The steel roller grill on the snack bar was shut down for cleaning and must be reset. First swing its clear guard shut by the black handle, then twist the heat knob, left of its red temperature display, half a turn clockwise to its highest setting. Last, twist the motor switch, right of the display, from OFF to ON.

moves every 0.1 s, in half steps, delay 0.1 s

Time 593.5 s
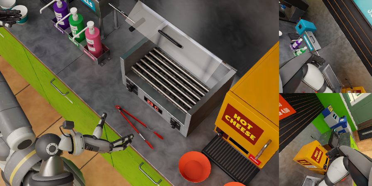C561 R484742355553525581577524442081t513490603i518589604m503590605r489590602l476588586e443774271 L395731447599509495499459409080t513510603i518411604m503411605r489410602l476412586e321765481

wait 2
R501500506503498502500
R501500513510498507500
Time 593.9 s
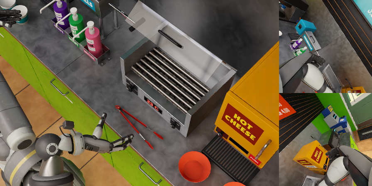C561 R484742355552525582578525442081t513490603i518589604m503590605r489590602l476588586e443774271 L395731447599509495499459409080t513510603i518411604m503411605r489410602l476412586e321765481

R502498521515496510500e498488503
R504498529520496514500e497484505
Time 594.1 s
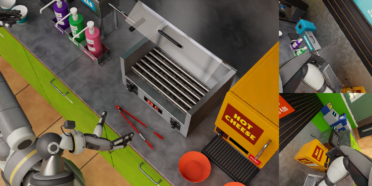C561 R484742357551523583577530444081t513490603i518589604m503590605r489590602l476588586e443774272 L395731447599509495499459409080t513510603i518411604m503411605r489410602l476412586e321765481

R504498537528494520500e499482509
R505498545534494524500e502480511
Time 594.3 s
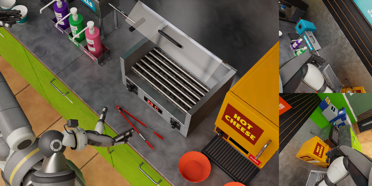C561 R485742361548519585576539448081t513490603i518589604m503590605r489590602l476588586e442772272 L395731447599509495499459409080t513510603i518411604m503411605r489410602l476412586e320765481

R505496552538494529500e502474514
R503494558542494537500e503470517
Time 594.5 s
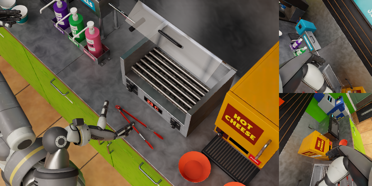C561 R485741366545511589573553456081t513490603i518589604m503590605r489590602l476588586e443770274 L395731447599509495499459409080t513510603i518411604m503411605r489410602l476412586e321765481

R504496564548494543500e505470521
R506496568553496550500e508470523
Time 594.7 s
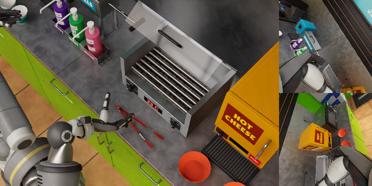C561 R486740375542500591561574472081t513490603i518589604m503590605r489590602l476588586e443764277 L395731447599509495499459409080t513510603i518411604m503411605r489410602l476412586e321765482

R508494572556498556500e510466527
R510494573557502565500e513464531
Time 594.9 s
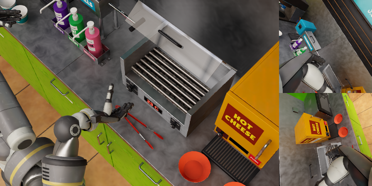C561 R487739383542489590544589490081t513490603i518589604m503590605r489590602l476588586e444760280 L395731447599509495499459409080t513510603i518411604m503411605r489410602l476412586e321765481

R510494576558504570500e515464535
R511494578561504577500e517464539
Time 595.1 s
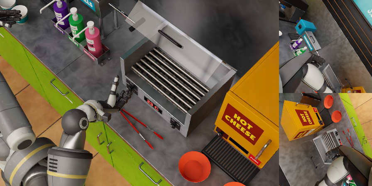C561 R488738391548481586519598511081t513490603i518589604m503590605r489590602l476588586e446756284 L395731447599509495499459409080t513510603i518411604m503411605r489410602l476412586e321765481

R514496581561506584500e519466543
R518496579558510587500e523468548
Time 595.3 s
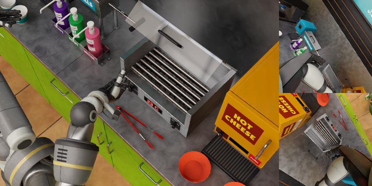C561 R489738397554478581497596528081t513490603i518589604m503590605r489590602l476588586e446754286 L395731447599509495499459409080t513510603i518411604m503411605r489410602l476412586e320765481

R523496579559512590500e526470550
R525498579558512595500e528474551
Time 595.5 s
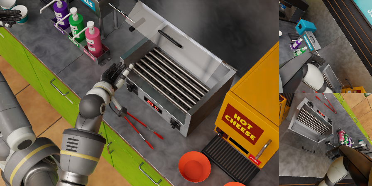C561 R492737406565481574468581549081t513490603i518589604m503590605r489590602l476588586e449750291 L395731447599509495499459409080t513510603i518411604m503411605r489410602l476412586e321765482

R526500577555512595500e530476555
R532502576555512595500e530480558
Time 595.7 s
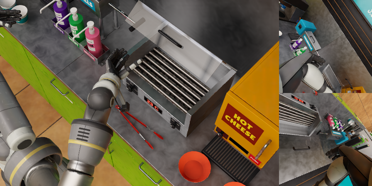C561 R495737414573490567446553566081t513490603i518589604m503590605r489590602l476588586e451747297 L395731447599509495499459409080t513510603i518411604m503411605r489410602l476412586e321765481

R536504574554512594500e530486558
R539506569553512591500e533490557
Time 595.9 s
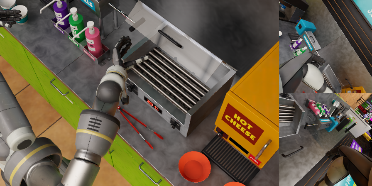C561 R500738424578508562437507578081t513490603i518589604m503590605r489590602l476588586e456743307 L395731447599509495499459409080t513510603i518411604m503411605r489410602l476412586e321765482

R541508563551512587500
R540510558549510583500
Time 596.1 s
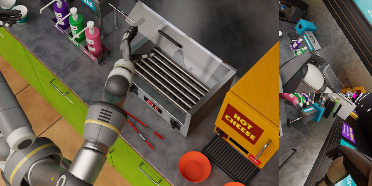C561 R504739430577518561442479579081t513490603i518589604m503590605r489590602l476588586e458743310 L395731447599509495499459409080t513510603i518411604m503411605r489410602l476412586e321765481

R542512551545510578500
R546516547543510571500e526504550
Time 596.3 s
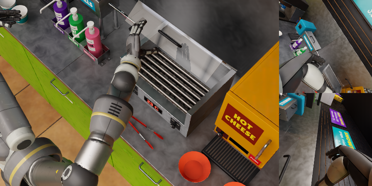C561 R509741437570533563461443572081t513490603i518589604m503590605r489590602l476588586e463742319 L395731447599509495499459409080t513510603i518411604m503411605r489410602l476412586e320765481

R543516540541510563500e521504547
R537516534539510556500e522506542
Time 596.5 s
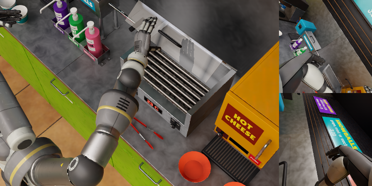C561 R513743441565538566476429566081t513490603i518589604m503590605r489590602l476588586e464743322 L395731448599509495499459409080t513510603i518411604m503411605r489410602l476412586e320765481

R535516527536510550500e520506538
R533516523530508541500e516508533
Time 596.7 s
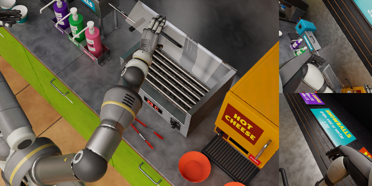C561 R518745445558542570499415552081t513490603i518589604m503590605r489590602l476588586e468743328 L395731447599509495499459409080t513510603i518411604m503411605r489410602l476412586e320765481

R529516518526506533500e515508528
R522514513520506527500e511506520
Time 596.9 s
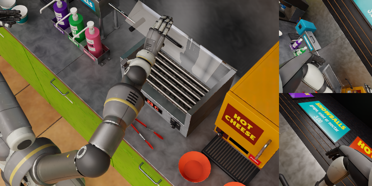C561 R521747447554542573511410543081t513490603i518589604m503590605r489590602l476588586e469744331 L395731448599509495499459409080t513510603i518411604m503411605r489410602l476412586e321765481

R514508508513504519500e507504515
R509504504508502510500e503502510
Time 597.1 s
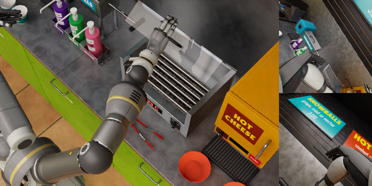C561 R522748448553542574518409538081t513490603i518589604m503590605r489590602l476588586e470745332 L395731447599509495499459409080t513510603i518411604m503411605r489410602l476412586e320765481

R505502503505502503500
hold
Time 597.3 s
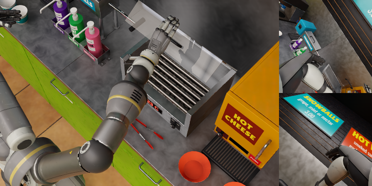C561 R523748449552541575521409536081t513490603i518589604m503590605r489590602l476588586e470745334 L395731447599509495499459409080t513510603i518411604m503411605r489410602l476412586e320765481

hold
hold
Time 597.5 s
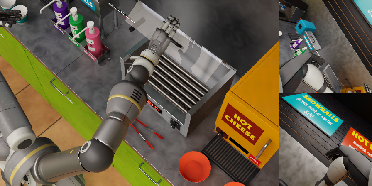C561 R523748449552541575521409535081t513490603i518589604m503590605r489590602l476588586e470745334 L395731447599509495499459409080t513510603i518411604m503411605r489410602l476412586e320765481

R497504500494502505500t500501500i500499500m500499500r500499500e492492501
R495508504488504511500t500504501i500496501m500496500r500496500l500497502
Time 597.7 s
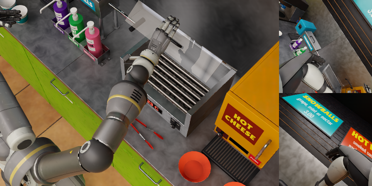C561 R523748449552542574521409536081t513490603i518589604m503590605r489590602l476588586e470745334 L395731447599509495499459409080t513510603i518411604m503411605r489410602l476412586e320765481

R493508507482506515500t500507501i500493501m500492500r500493500l500495503e472472515
R493508507479506517500t500509501i500491501m500490500r500491500l500492504e481482513
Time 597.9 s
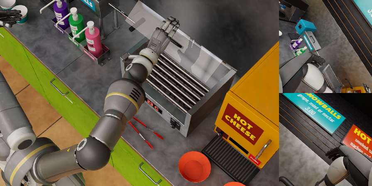C561 R523750449551550570528414542079t513493604i518585605m503586605r490586602l476585587e467741336 L395731447599509495499459409080t513510603i518411604m503411605r489410602l476412586e320765481

R493510507479506517500t500510500i500490500m500489500r500490500l501492504e492492511
R494512508480506518500t500511500i500490500m500489500r500489500l501491503e500500510
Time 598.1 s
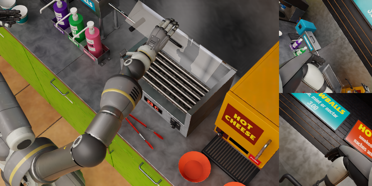C561 R522751450549557566533418547069t513498605i518580606m503580605r490581602l476581589e466741336 L394731447599509495499459409080t513510603i518411604m503411605r489410602l476412586e320765481

R493512510480506518500t500511500i500490500m500489500r500489500l500490502e505504513
R493512510477508518500t500505500i500498500m500499500r500494500l500494501e510508517
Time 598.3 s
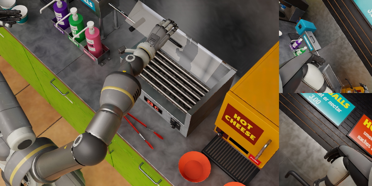C561 R521752451547565560540424551056t513505604i518573605m503573605r490574602l477574592e466741337 L395731447599509495499459409080t513510603i518411604m503411605r489410602l476412586e321765481

R494516513473510520500t501516499i500493500m500496500r500495500l499497499e514512525
R495520514472508522500t500502500i500498500r500498500l499504498e521518532
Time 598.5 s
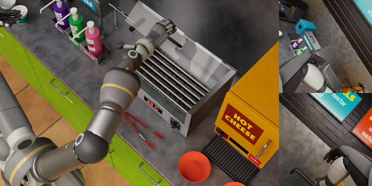C561 R520754451544573553547432556050t513509605i518571606m503571605r490570602l478568593e467741339 L395731447599509495499459409080t513510603i518411604m503411605r489410602l476412586e321765482

R496520517471508524500t500502500m500498500r500498500l499501498e530528541
R500516517474508523500t499496500i500499500m500498500l500500499e536538547
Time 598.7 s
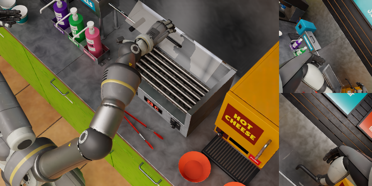C561 R519757453537584541556445562042t513514604i518568606m503568605r490568602l477571592e471745345 L395731447599509495499459409080t513510603i518411604m503411605r489410602l476412586e320765481

R503514517480506518500m500498500r500499500e537544548
R506512512488504511500t500499500e527536534
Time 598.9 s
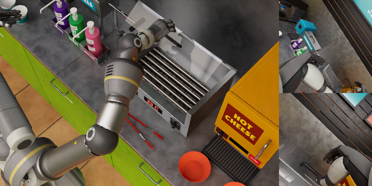C561 R519758454532588534560453564043t513513604i518567606m503568605r490568602l477569591e473747348 L395731447599509495499459409080t513510603i518411604m503411605r489410602l476412586e320765481

Re511516515
hold
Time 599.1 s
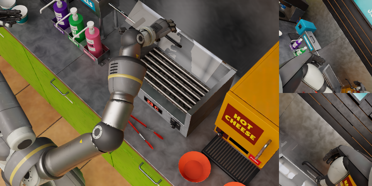C561 R520759455529591531563458565042t513512604i518567606m503567605r490567602l477569591e477752352 L395731448599509495499459409080t513510603i518411604m503411605r489410602l476412586e321765482

hold
hold
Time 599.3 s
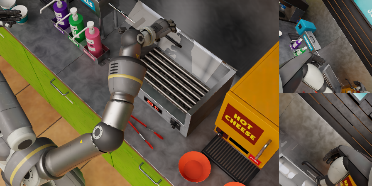C561 R520759455530590531563457565042t513512604i518567606m503567605r490567602l477569591e477752352 L395731447599509495499459409080t513510603i518411604m503411605r489410602l476412586e321765482

R505516506t500503500i500496500m500496500r500496500l500495500
R511530512t500505500i500495500m500495500r500495500l500494500
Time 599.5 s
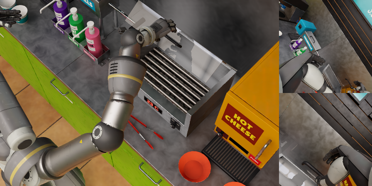C561 R520759455530590531563457565042t513512604i518567606m503566605r490567602l477569591e477752352 L395731447599509495499459409080t513510603i518411604m503411605r489410602l476412586e321765482

R514538515i500494500m500495500r500495500l500494500
R513538516t500504500i500494500m500495500r500495500l500494500
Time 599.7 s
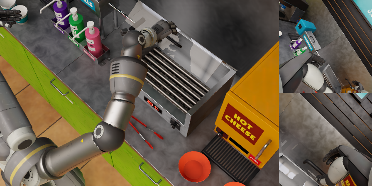C561 R522763457530590531563457565035t513515604i518563606m504563605r490563602l477564591e478753353 L395731447599509495499459409080t513510603i518411604m503411605r489410602l476412586e321765482

R511530512t500504500i500494500m500495500r500495500l500494500
R507518507t500504500i500494500m500495500r500495500l500495500
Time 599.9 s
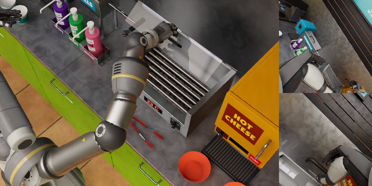C561 R523768459530590531563457565028t513518604i518558606m504559605r490560602l477560591e479755354 L395731447599509495499459409080t513510603i518411604m503411605r489410602l476412586e321765482

R503508502t500504500i500494500m500495500r500495500l500495500e508510503
Rt500504500i500494500m500495500r500495500l500495500e510514500
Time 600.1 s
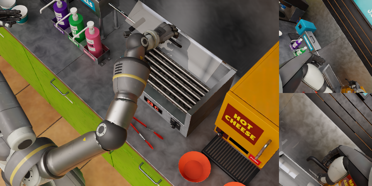C561 R524769459530590531563457565024t513520605i517555606m504557605r490557602l477557591e479755354 L395731447599509495499459409080t513510603i518411604m503411605r489410602l476412586e321765482

Rt500504500i500494500m500495500r500495500l500495500
R498502499t500505500i500494500m500495500r500495500l500495500e507510497
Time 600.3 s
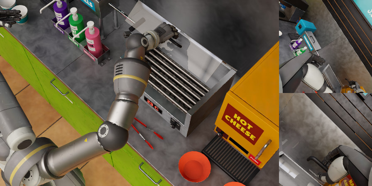C561 R524769459530590531563457565018t513522605i517552606m504554605r490554602l477554592e480757354 L395731447599509495499459409080t513510603i518411604m503411605r489410602l476412586e321765481

R495508494501500498500t500505500m500495500r500495500l500495500e508508489
R489518488502500497500t500505500i500498499m500495500r500495500e508506479
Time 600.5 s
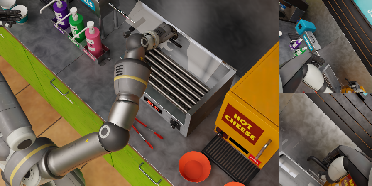C561 R523770459530590531562457565012t513525605i518549606m504550606r490551603l476550592e481758353 L395731448599509495499459409080t513510603i518411604m503411605r489410602l476412586e320765481

R477532474506500495500t500505500r500500499e510506458
R468550463509500491500t500505500m500499499r500501499e515516440
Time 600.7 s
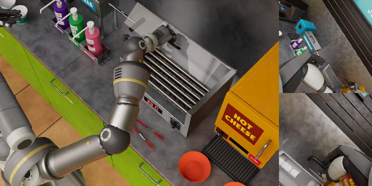C561 R522772457532589532562455565008t513528605i518548606m504548606r490550603l476549592e481758352 L395731447599509495499459409080t513510603i518411604m503411605r489410602l476412586e320765481

R462566456512500489500t500504499i500495499m500498499r500498499l500497500e519526435
R459580454514500488500t501509497i500491498m500496498r500499500l500495500e524542438
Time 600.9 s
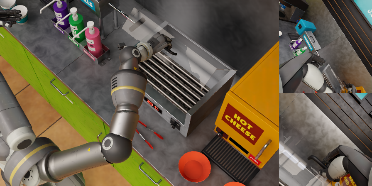C561 R518778453535587535560450563006t513530605i518549606m503549606r490551602l477548592e483760346 L395731448599509495499459409080t513510603i518411604m503411605r489410602l476412586e320765481

R459586457515500486500t501513495i499490497m500495498r500498499e521544449
R463590462515500486500t500507497i499493497m500497498e519544459
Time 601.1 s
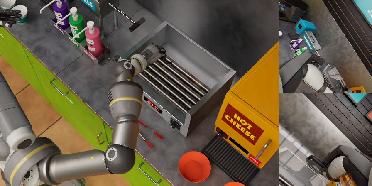C561 R513790448541582541556442559002t513532604i518546605m503547605r489550602l476545592e487766336 L395731448599509495499459409080t513510603i518411604m503411605r489410602l476412586e320765482

R468592465514500488500i499493498m500496499r500499500l501499500
R470594469515500489500i500494498r500501500
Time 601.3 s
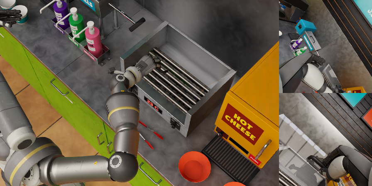C561 R509800444545577545553436556002t513532604i517546605m503547605r489550602l476545592e489772332 L395731448599509495499459409080t513510603i518411604m503411605r489410602l476412586e321765481

R475596473516500487500t501509497i500493498
R479598478515500486500t501508498r500499500
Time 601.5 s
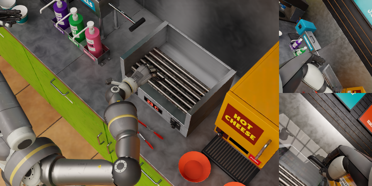C561 R507807442548573549551432553003t513532604i518546606m503547606r489550602l476545592e490775331 L395731448599509495499459409080t513510603i518411604m503411605r489410602l476412586e321765481

R484600484514500488500t500507498i499494498r500500501e514536515
R489602488514500488500t500505498m500497498e509518536
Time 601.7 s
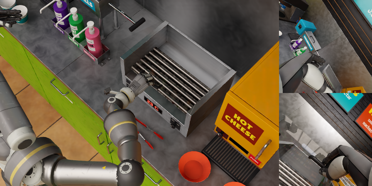C561 R506818440552568553547426549003t513532604i518546606m503547606r489550602l477545592e492782331 L395731448599509495499459409080t513510603i518411604m503411605r489410602l476412586e321765481

R491598491514500488500t500503499i500496499m500498499r500499500e508512552
R496592495512500489500t500502499e507520559
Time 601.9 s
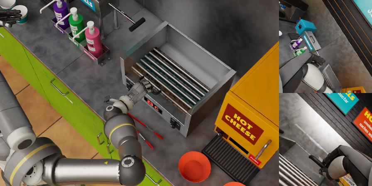C561 R505831439555561557542421544004t513531604i518547606m503547606r489550603l477545592e493785338 L395731448599509495499459409080t513510603i518411604m503411605r489410602l476412586e321765481

R498574499510500490500t500501500l500499500e505520559
R500556500506500492500e503522544
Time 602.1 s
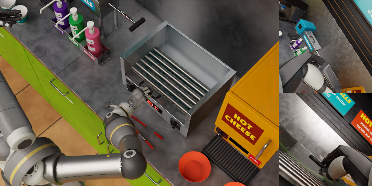C561 R505838439557557559540418541005t513531604i518548606m503548606r489550603l477545592e494786341 L395731447599509495499459409080t513510603i518411604m503411605r489410602l476412586e321765481

R500536500503500495500i499495498
R500524500502500497500t500501499l500499500
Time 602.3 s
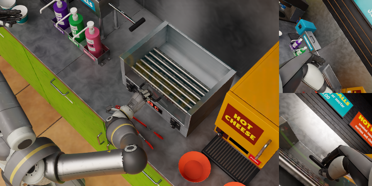C561 R505843440558554561538416539006t513530605i518548606m503548606r489550602l477544592e494788346 L395731448599509495499459409080t513510603i518411604m503411605r489410602l476412586e321765481

Ri499496498r500499500
Rr500499500
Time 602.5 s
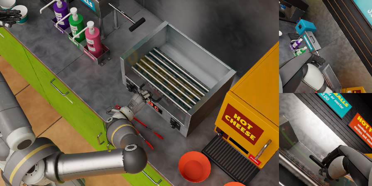C561 R505843440559552562536415538006t513530604i518549606m503549607r489551603l476545592e495790348 L395731447599509495499459409080t513510603i518411604m503411605r489410602l476412586e320765481

Rt500502500i500493498l501498499
Rt501507498i500491497m501495497r501497499
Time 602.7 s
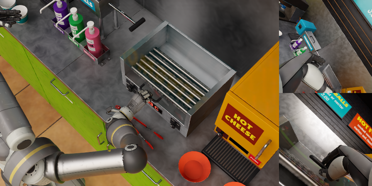C561 R505843440559552561536415538006t513530604i518549606m503549607r489551603l476545593e495790348 L395731447599509495499459409080t513510603i518411604m503411605r489410602l476412586e320765481

Rt501509497m501494497
R501504498t500500499i499499499m500501499r500503500l499504501
R500496497t499485501i500512500m500514500r500513500l498518502
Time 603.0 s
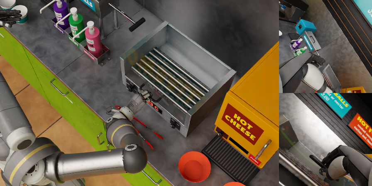C561 R505843440559552561536415538004t513532604i519549606m503549606r490551603l476545592e495790348 L395731447599509495499459409080t513510603i518411604m503411605r489410602l476412586e320765482

R494490491t499475501i500521500m500524500r500517500l500526500
R491484484t500476501i499519499m500519499r500518499l501521499
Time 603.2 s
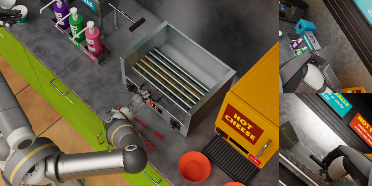C561 R504843439558553561537415539028t512520605i518559607m503562607r490562603l475561594e495790346 L395731448599509495499459409080t513510603i518411604m503411605r489410602l476412586e321765481

R487480469i499514499m500512499r500512499l501512498
R487476452m500504499l501506498e497482449
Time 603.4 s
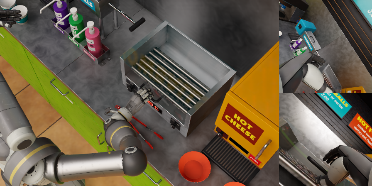C561 R503841437559553561537415539048t513509605i518569606m503571606r490570603l476571593e495789345 L395731447599509495499459409080t513510603i518411604m503411605r489410602l476412586e320765481

R495472428e489468432
R503472409e483470402
